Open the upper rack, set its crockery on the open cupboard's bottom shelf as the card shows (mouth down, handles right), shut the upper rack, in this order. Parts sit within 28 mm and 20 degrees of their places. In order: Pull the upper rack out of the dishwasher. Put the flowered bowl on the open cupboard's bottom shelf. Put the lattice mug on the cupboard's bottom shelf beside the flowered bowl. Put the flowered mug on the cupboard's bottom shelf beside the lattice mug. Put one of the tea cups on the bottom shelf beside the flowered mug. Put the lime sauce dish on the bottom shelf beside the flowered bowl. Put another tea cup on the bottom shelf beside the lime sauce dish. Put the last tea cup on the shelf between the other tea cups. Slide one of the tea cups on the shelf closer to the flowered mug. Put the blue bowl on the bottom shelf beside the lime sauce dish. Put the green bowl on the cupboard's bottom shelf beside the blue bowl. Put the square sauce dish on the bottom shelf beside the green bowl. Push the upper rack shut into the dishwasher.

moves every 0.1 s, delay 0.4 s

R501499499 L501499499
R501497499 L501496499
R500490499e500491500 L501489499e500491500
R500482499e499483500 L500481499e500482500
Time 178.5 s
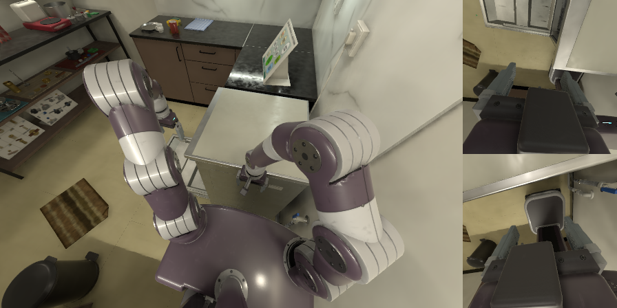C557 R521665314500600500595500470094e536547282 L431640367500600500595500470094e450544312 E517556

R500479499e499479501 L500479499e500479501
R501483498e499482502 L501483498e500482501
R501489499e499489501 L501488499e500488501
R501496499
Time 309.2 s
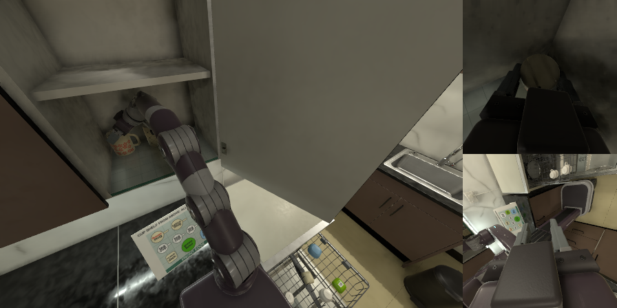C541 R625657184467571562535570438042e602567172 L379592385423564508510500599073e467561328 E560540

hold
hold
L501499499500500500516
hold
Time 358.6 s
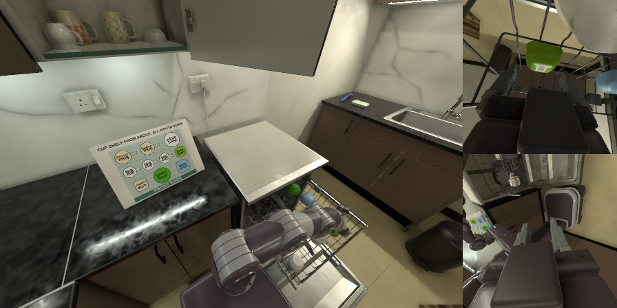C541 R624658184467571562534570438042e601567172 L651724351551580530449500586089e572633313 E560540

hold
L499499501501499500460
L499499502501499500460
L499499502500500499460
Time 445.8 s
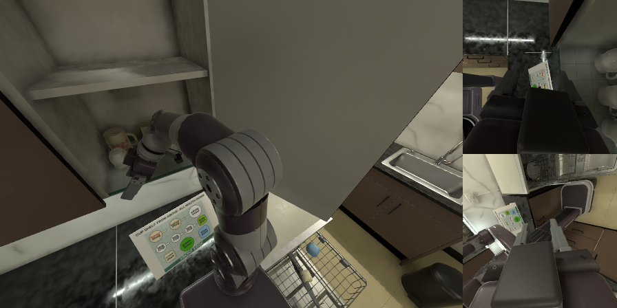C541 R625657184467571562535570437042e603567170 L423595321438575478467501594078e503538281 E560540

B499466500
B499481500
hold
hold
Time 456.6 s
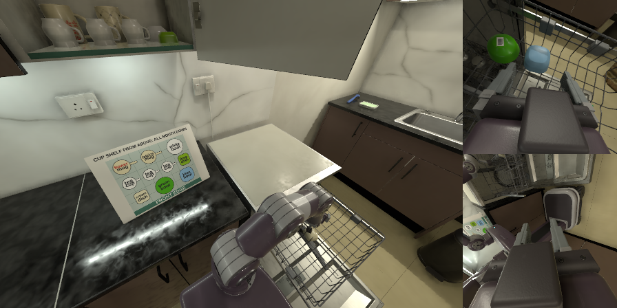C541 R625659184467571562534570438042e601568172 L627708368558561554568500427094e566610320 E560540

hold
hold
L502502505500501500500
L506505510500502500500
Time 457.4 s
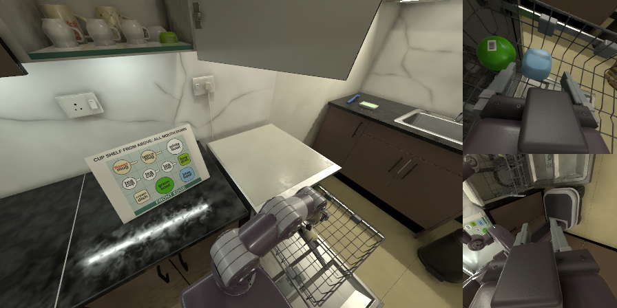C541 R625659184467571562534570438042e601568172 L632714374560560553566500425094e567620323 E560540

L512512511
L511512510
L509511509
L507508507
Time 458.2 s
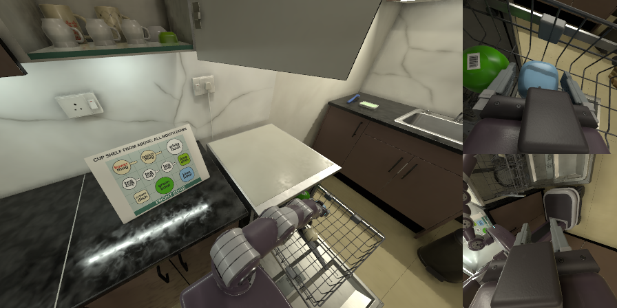C541 R625659184467571562534570438042e601568172 L642724384561561551564500423094e564642325 E560540

hold
L498498500500500500460
L498498499500500500460
L498498500500500499460
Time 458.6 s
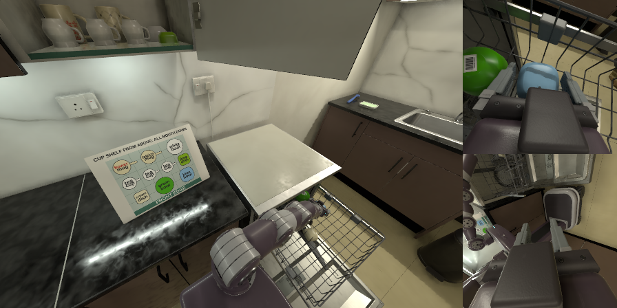C541 R625659184467571562534570438042e601568172 L643725385561560551564500423094e563645325 E560540

L499499500500500499490
L499499500500500500490
L499499500500500500490
hold
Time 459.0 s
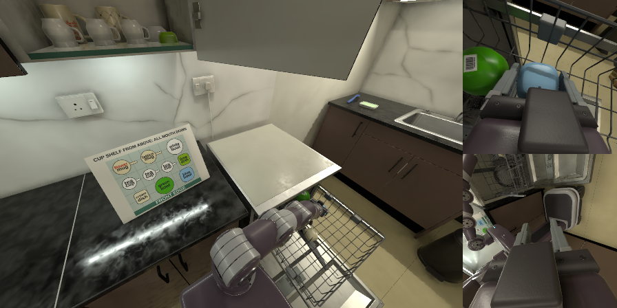C541 R625659184467571562534570438042e601568172 L643725384562560551564500423082e563645325 E560540

hold
hold
hold
hold
L498498500
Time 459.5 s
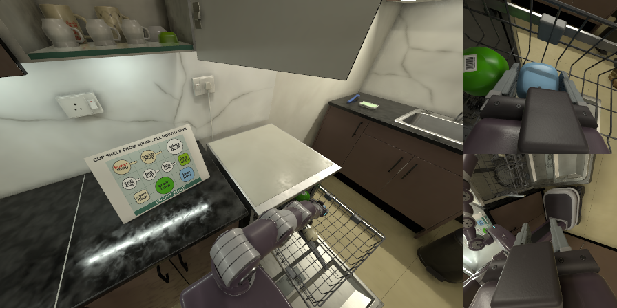C541 R625659184467571562534570438042e601568172 L643724385562560551564500423082e563645325 E560540

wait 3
Le502498502
hold
Re500500501 Le503496502
hold
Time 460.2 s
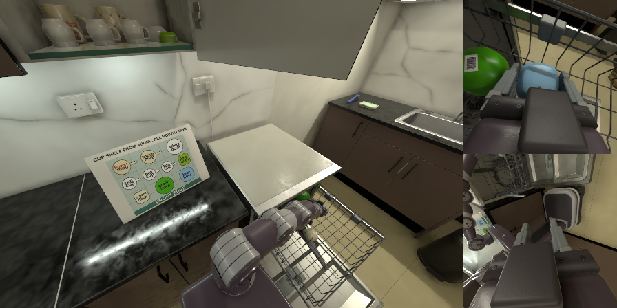C541 R625659184467571562534570438042e601568172 L642724385562560551564500423082e563645325 E560540

L498499499
L495493496
L490489492
Re501499500 L484483488e509460505
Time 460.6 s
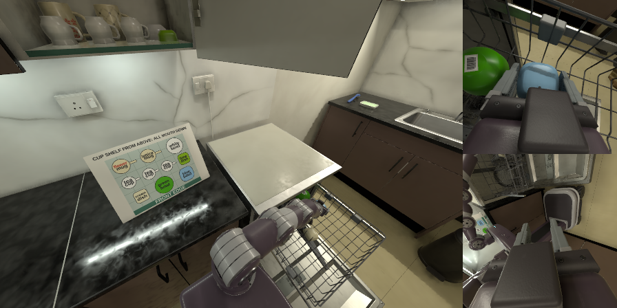C541 R625657184467571562534570438042e600567172 L643723385562560551564500423082e564642326 E560540

L480479485e508454505
L477475482
L476473480
L476472477499500500500
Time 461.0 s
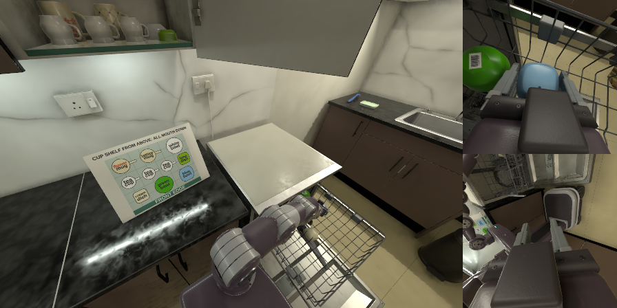C541 R625657184467571562534570438042e600567172 L640720383562560551564500423082e565635326 E560540

L479471474497498501500
L484467469493495501500
L488463466490493501500
L489458466487492501500
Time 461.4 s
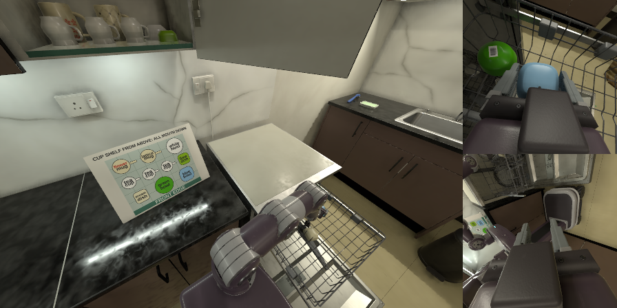C541 R625658184467571562534570438042e601567172 L631710375562560551564500423082e568615327 E560540

L487452469486491501500
L482449477486492501500
L477447486487493501500
L472446495488493502500
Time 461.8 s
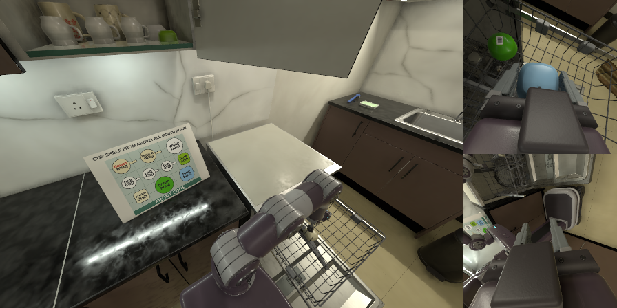C541 R625658184467571562534570438042e601567172 L623696361558565549568493427081e568594320 E560540

L469448501490493502500
L465450506491494502500
L464453510493495502500
L468463512495496502500
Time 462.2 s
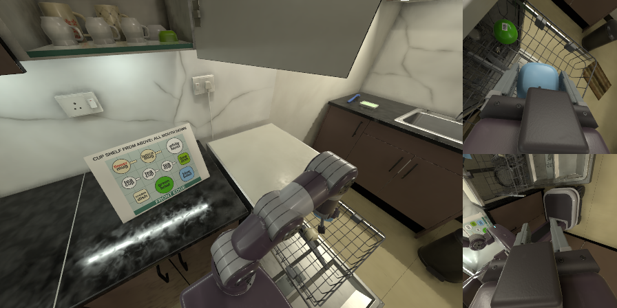C541 R625658184467571562534570438042e601567172 L616674351553574542576480439081e557569312 E560540

L474474511497496501500
L476478510498496501500
L470475512498496502500
L460468517499494503500
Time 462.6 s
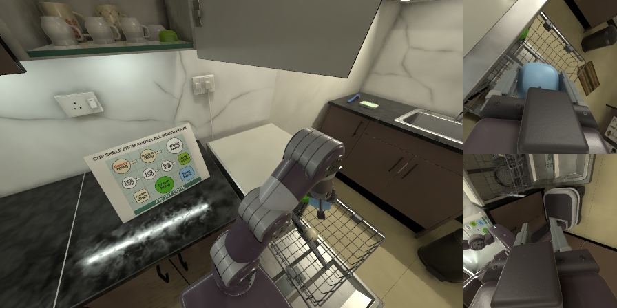C541 R625658184467571562534570438042e601567172 L602651353547580536582475449081e538551308 E560540

L452464520500492504500
L449464521500492504500
L448465520500491505500
L448466519501490505500
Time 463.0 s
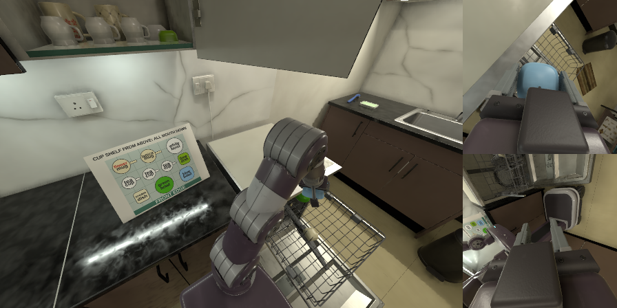C541 R625658184467571562534570438042e601567172 L590640357544582535585474454081e526544304 E560540

L446466519503489505500
L445467517503489505500
L444466516503488505500
L444466514503486506500
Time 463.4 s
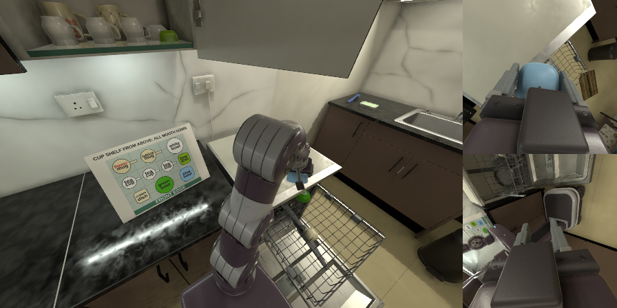C541 R625657184467571562534570438042e602567172 L570624365536584540591478464081e512539296 E560540

L444467512504486506500
L444467510505486505500
L442465508505485505500
L442465506506484505500
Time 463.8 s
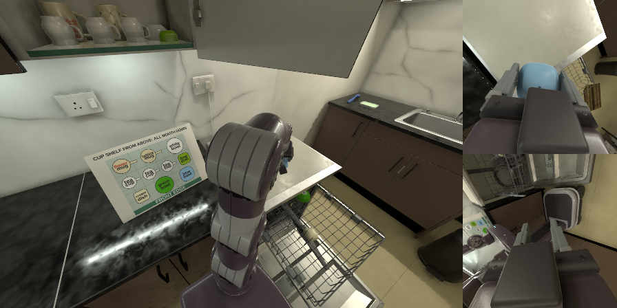C541 R625657184467571562534570438042e602567172 L546609372524584548596485479081e504537286 E560540

L443465503507484505500
L444464500507484505500
L444463498507484505500
L443462496508483506500
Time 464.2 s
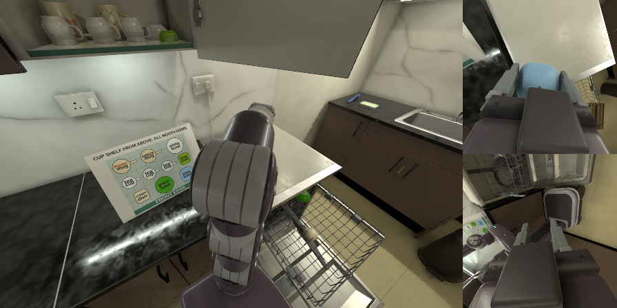C541 R625657184467571562534570438042e602567172 L522595376508582557600492498081e501537278 E560540

L445461493509483506500
L447461491509484506500
L452464490508486506500
L460469490507488505500
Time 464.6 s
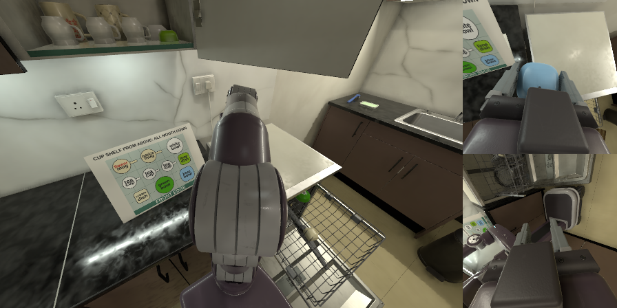C541 R625657184467571562534570438042e602567172 L498579376489575565598497521081e502538271 E560540

L473479493506491504500
L486490497
hold
hold
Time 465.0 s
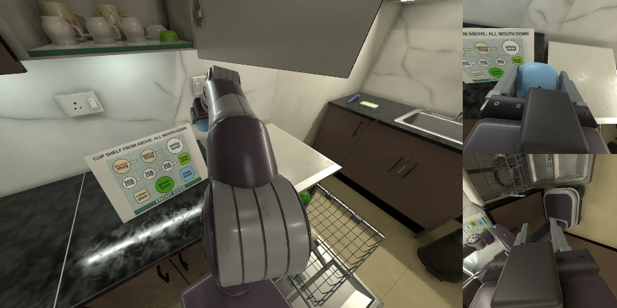C541 R625657184467571562534570438042e602567172 L475563373468565569591500542081e505539267 E560540

hold
hold
hold
L500500501
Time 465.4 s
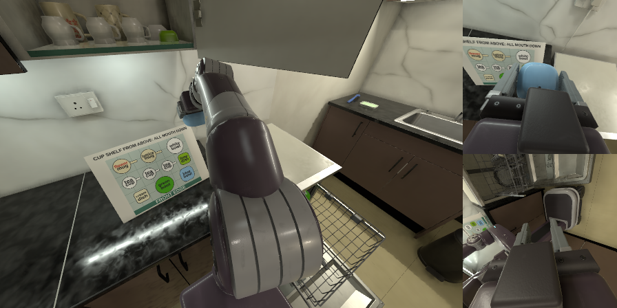C541 R625657184467571562534570438042e602567172 L468557370460560570587500549081e506539266 E560540

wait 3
R500497500e499499500 L499498501e500496500
R500492500e499495500 L499494501e500491500
R499488501e500489500 L499489500e500487500
R499484501e500483500 L499484500e500483500
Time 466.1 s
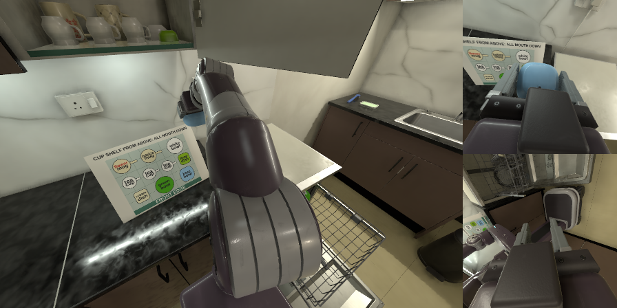C541 R625657184467571562534570438042e602567172 L469557371460560570587500549081e506539266 E560540

R499479500e500479500 L499479500e500479500
R500475500e499477500 L499476501e500478501
R500472500e498476501 L500472501e499479502
R499475501e499477501 L500475501e499479501
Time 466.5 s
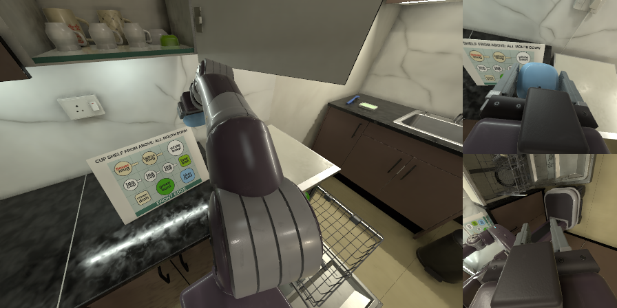C541 R625658184467571562534570438042e601569172 L469558371460560570587501549081e506540266 E560540

R499478501e500479500 L499479501e500478500
R500478500e500479500 L499479500e500478500
R500477500e500478500 L499477500e500478500
R499477500e500478500 L499478500e500478500
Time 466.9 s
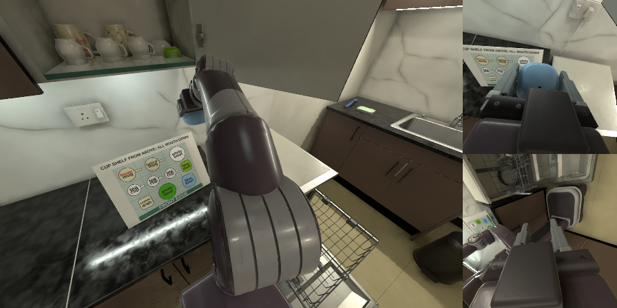C541 R625656184467571562534570438042e601568172 L469556371460560570587500549081e506540266 E560540

R499478501e500478500 L499479501e500478500
R500478501e501479500 L499479501e500478500
R500478501e501478500 L500478501e500478500
R499479500e500479500 L500479501e500478500
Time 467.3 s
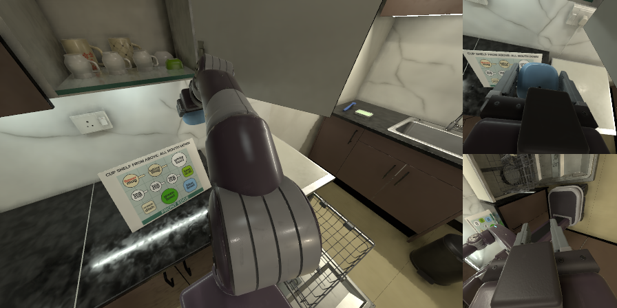C541 R625656184467571562534570438042e601568173 L469556371460560570587500549081e506540266 E560540

R499477500e500478500 L499478500e500478500
R499476500e500477500 L499477500e500478500
R499477501e500478500 L499477501e500478501
R500478501e500479500 L499479501e500478501
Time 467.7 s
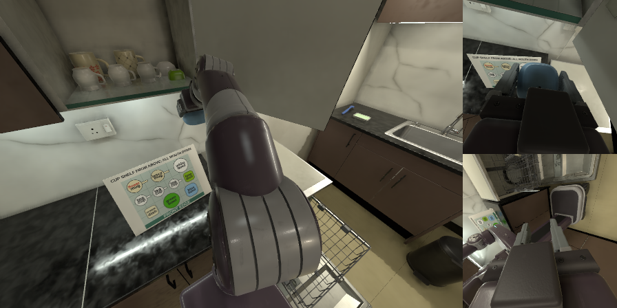C541 R625656184467571562534570438042e601568172 L469556371460560570587501549081e506540266 E560540

R500479500e501479500 L499480501e500479500
R499479500e500479500 L499479501e500479500
R499479501e500480500 L500480500e500479500
R500482501e502482499 L499483500e500479499
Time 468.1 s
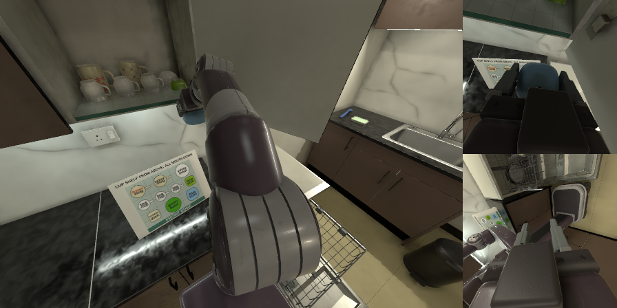C541 R625656184467571562534570438042e601568173 L469556371460560570587500549081e506540266 E560540

R500487500e503485498 L499487501e500482499
R499492500e502491499 L499493501e500489500
hold
hold
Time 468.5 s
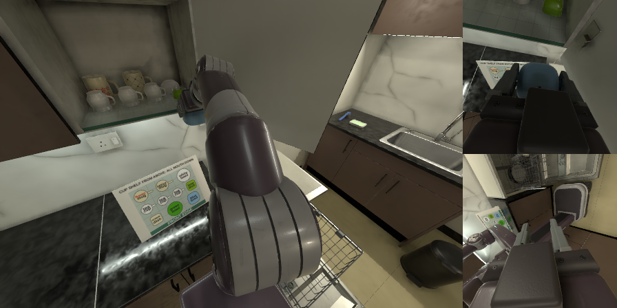C541 R625656184467571562534570438042e601568172 L469557371460560570587501549081e506540266 E560540

hold
B496505500
B487515500
L496500502 B478526500
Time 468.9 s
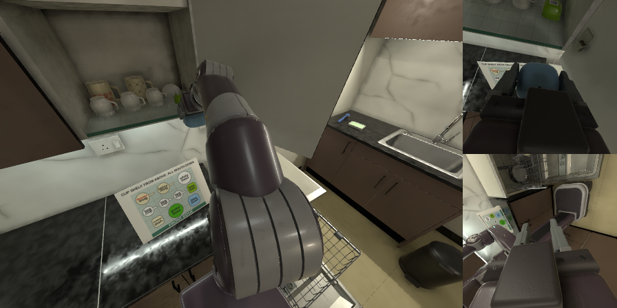C541 R625658184467571562534570438042e601568172 L468558371460560570587500549081e506539266 E560540

B473533500
R493496503 B474532500
L497500501 B480525500
B490513500
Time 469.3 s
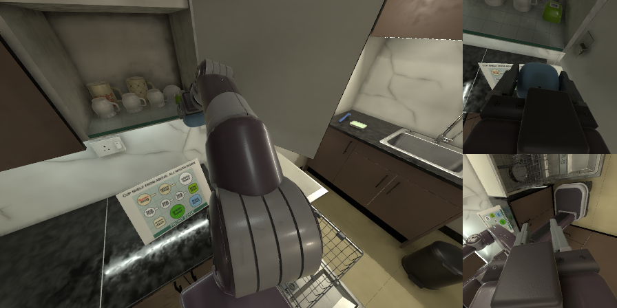C541 R623659185466571562534571438042e600568173 L468558371460559570587501549081e505539266 E560540

hold
hold
hold
hold
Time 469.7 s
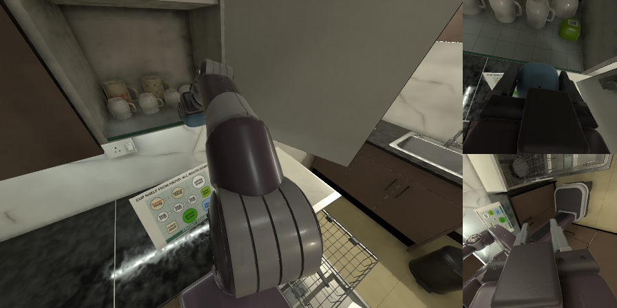C541 R626656184467572562535570438042e606567170 L469559370461561569587500549081e511539264 E560540

hold
hold
hold
hold
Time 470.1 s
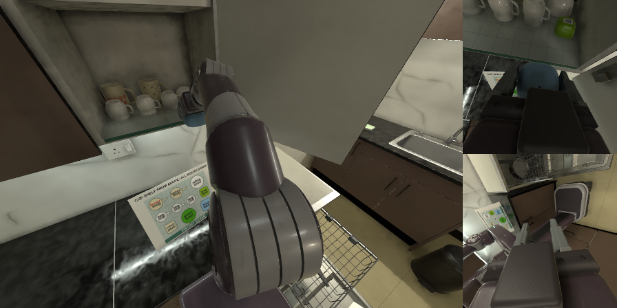C541 R624659185466571562534571438042e600568173 L468557371460560570587501549081e504539266 E560540

hold
L509502505498500499500
L516506511496500498500
L516507519496501497500
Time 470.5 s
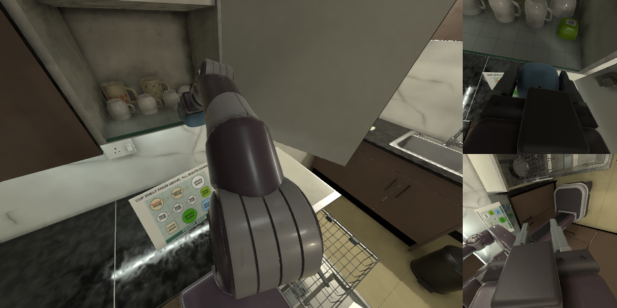C541 R625658184467571562535570438042e602568172 L469558371461560570587500549081e506539265 E560540

L512506525497501497500
L501504531498501498500
L489502534
L483501532
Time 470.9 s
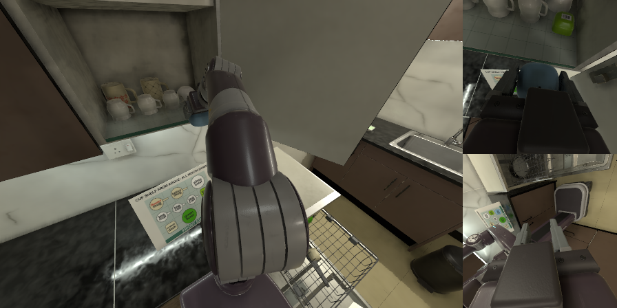C541 R625658184467571562534570438042e601568172 L473559374461563567587501549081e504539268 E560540

L482500529
L484500524
L487501520
L489501517
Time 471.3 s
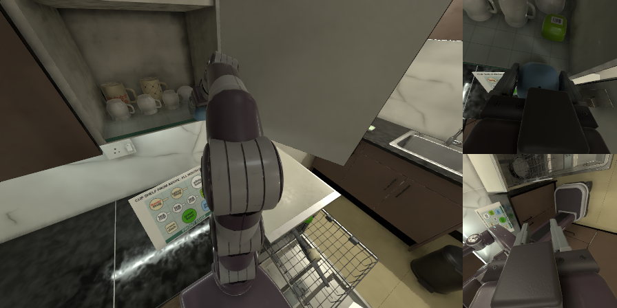C541 R625658184467571562534570438042e601568172 L473561387464567565588500548081e502537281 E560540

L491502515
L494504510
L496504506
hold
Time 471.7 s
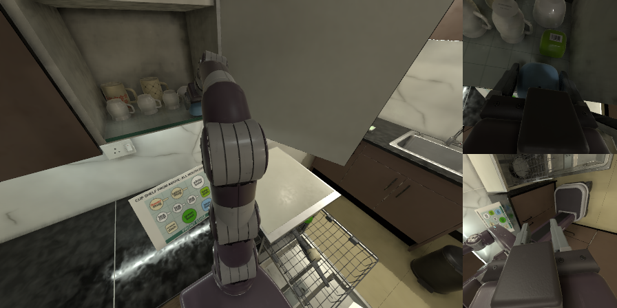C541 R625658184467571562534570438042e601568172 L467562397464566566588500548081e500538292 E560540

hold
L499499499
hold
hold
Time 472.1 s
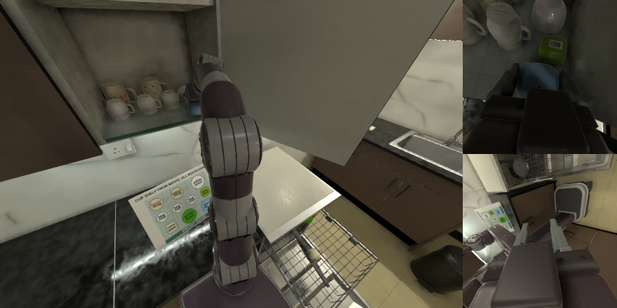C541 R625658184467571562534570438042e601568172 L465563401464566566588500548081e499539297 E560540

hold
L499501500
L499503500
L499505500499499499500
L499506500
L499500500500500500500
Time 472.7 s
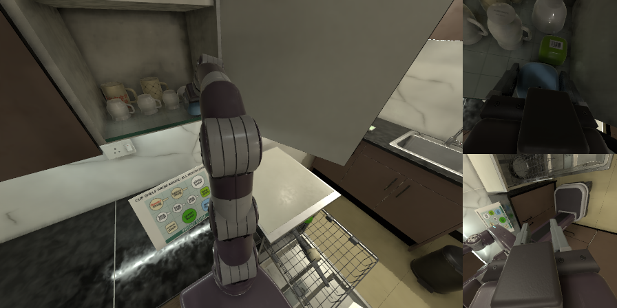C541 R625658184467571562534570438042e601568172 L465563401464566566588500548081e499539297 E560540

hold
L499500501499500499500
L499500501
hold
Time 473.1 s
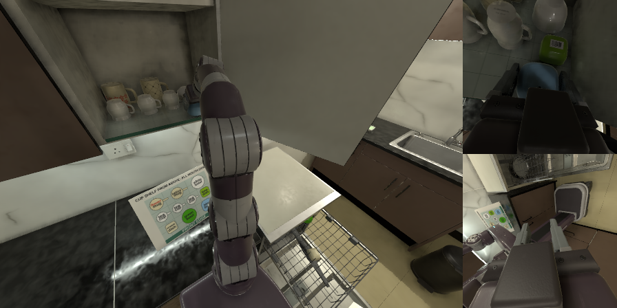C541 R625658184467571562534570438042e601568172 L464564401463565566587500549081e499539297 E560540

hold
L499500500499500500514
hold
L499500501
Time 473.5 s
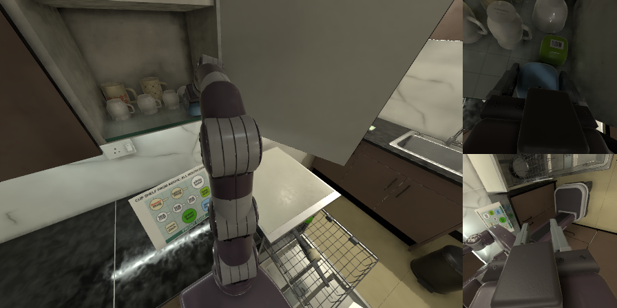C541 R625658184467571562534570438042e601568172 L464564401464566566587500549081e499539297 E560540

hold
hold
hold
L500499498
